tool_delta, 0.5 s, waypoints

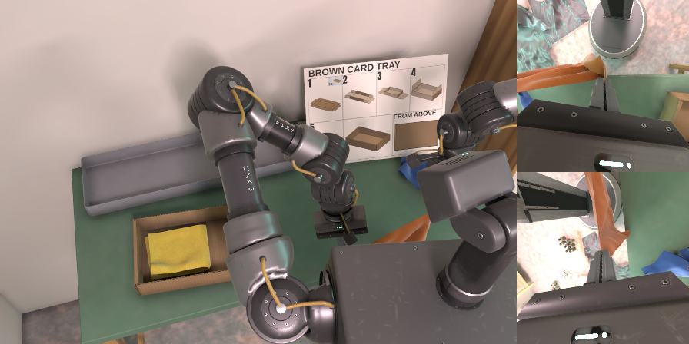R 390 953 623, -2 96 -29, -26 28 92, 2. L 182 1032 564, 23 96 -19, -97 23 1, 2. Base. Camera 1203, -2 79 61, 100 2 0

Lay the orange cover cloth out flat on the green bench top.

R481549628492501499499 L475531582499493487504 B500500500
